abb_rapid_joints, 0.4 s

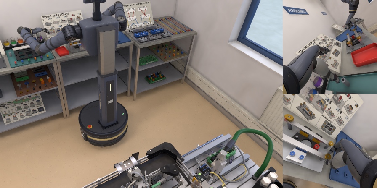R joints 98 27 -120 125 -137 78 -63, 454 -79 92, 0 0 -100, 100 -10 0, 10, tips 15 29 125, 15 65 125, 6 45 63, -10 43 56, -22 42 51. L joints 39 39 -6 63 101 -92 -76, 582 329 143, 15 -48 -86, -25 83 -50, 96, tips 15 12 123, 21 -106 124, 4 -106 125, -13 -107 122, -28 -104 102. Torso joints 733. Base. Camera -1597 701 1247, 61 -45 -65, -53 -84 8
T_ROB_R: MoveAbsJ [98.0,27.4,-120.5,125.5,-137.2,77.6,-63.2], vmax, fine, tool0;
T_ROB_R: g_MoveTo 10.4;
T_ROB_R: Set_thumb [14.9,29.4,124.8];
T_ROB_R: Set_index [15.2,64.9,125.4];
T_ROB_R: Set_middle [6.5,44.8,62.6];
T_ROB_R: Set_ring [-9.9,43.4,55.7];
T_ROB_R: Set_little [-21.9,42.4,50.8];
T_ROB_L: MoveAbsJ [38.5,39.1,-5.5,62.7,101.5,-91.7,-76.3], vmax, fine, tool0;
T_ROB_L: g_MoveTo 96.0;
T_ROB_L: Set_thumb [15.0,12.0,123.1];
T_ROB_L: Set_index [21.1,-105.7,124.2];
T_ROB_L: Set_middle [4.0,-106.2,125.3];
T_ROB_L: Set_ring [-12.5,-106.9,121.5];
T_ROB_L: Set_little [-28.1,-104.4,102.2];
Set_torso [732.5];
Set_base [0.0,0.0,0.0];

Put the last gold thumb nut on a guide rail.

T_ROB_R: MoveAbsJ [97.8,27.5,-120.7,125.3,-137.5,77.4,-63.2], vmax, fine, tool0;
T_ROB_R: g_MoveTo 14.8;
T_ROB_R: Set_thumb [14.6,24.3,124.8];
T_ROB_R: Set_index [15.2,69.8,125.4];
T_ROB_R: Set_middle [6.5,44.8,65.7];
T_ROB_R: Set_ring [-9.9,42.4,57.7];
T_ROB_R: Set_little [-21.9,41.4,52.9];
